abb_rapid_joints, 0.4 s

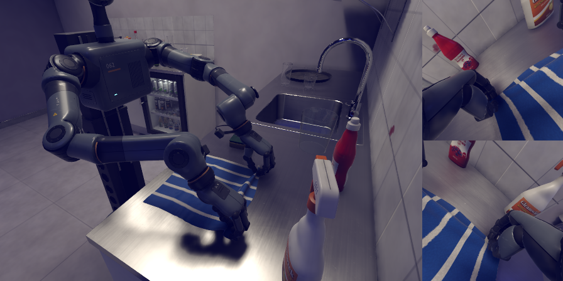R joints 46 42 -36 73 43 -59 26, 743 -283 13, 2 0 -100, 100 6 2, 0, tips 18 46 117, 25 57 121, 6 62 122, -14 65 121. L joints 78 15 -65 41 -132 59 -129, 729 -48 14, 2 0 -100, -100 -5 -2, 5, tips 18 -40 119, 25 -60 122, 6 -64 122, -14 -64 121. Torso joints 670. Camera 905 -620 475, -45 74 -51, 86 50 -3
T_ROB_R: MoveAbsJ [45.7,42.4,-36.3,72.9,42.6,-59.4,25.7], vmax, fine, tool0;
T_ROB_R: g_MoveTo 0.0;
T_ROB_R: Set_thumb [18.2,46.4,116.8];
T_ROB_R: Set_index [24.5,57.1,121.1];
T_ROB_R: Set_middle [5.6,62.4,121.5];
T_ROB_R: Set_ring [-14.2,65.4,121.1];
T_ROB_L: MoveAbsJ [78.1,15.3,-64.6,41.1,-132.3,59.2,-129.4], vmax, fine, tool0;
T_ROB_L: g_MoveTo 4.9;
T_ROB_L: Set_thumb [18.0,-40.4,119.5];
T_ROB_L: Set_index [24.8,-60.1,122.1];
T_ROB_L: Set_middle [5.6,-63.6,122.5];
T_ROB_L: Set_ring [-14.1,-63.5,121.0];
Set_torso [670.4];

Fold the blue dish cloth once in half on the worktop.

T_ROB_R: MoveAbsJ [45.3,42.4,-36.4,72.7,42.6,-59.2,25.7], vmax, fine, tool0;
T_ROB_R: Set_thumb [20.2,60.4,110.8];
T_ROB_R: Set_index [23.5,46.0,118.0];
T_ROB_R: Set_middle [5.6,54.8,121.1];
T_ROB_R: Set_ring [-14.1,59.5,121.1];
T_ROB_L: MoveAbsJ [77.9,15.4,-64.8,41.5,-132.4,59.4,-129.1], vmax, fine, tool0;
T_ROB_L: g_MoveTo 0.0;
T_ROB_L: Set_thumb [20.9,-62.5,110.0];
T_ROB_L: Set_index [23.6,-44.9,117.0];
T_ROB_L: Set_middle [5.6,-55.2,120.6];
T_ROB_L: Set_ring [-14.0,-60.1,121.0];
